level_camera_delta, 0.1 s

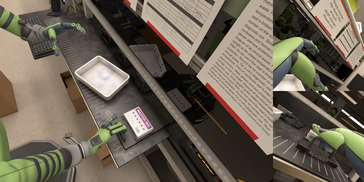R -25 722 243, 52 79 32, 68 -61 42, 0, tips 73 112 91, 22 79 122, 4 84 130. L -241 464 552, 68 5 -73, -69 34 -63, 118, tips 15 27 141, 23 -110 144, 6 -110 144. Camera 1725, 8 82 57, 100 -10 0

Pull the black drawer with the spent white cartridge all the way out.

R476500485500500501500i500500499m500500500 L548526457515497521500
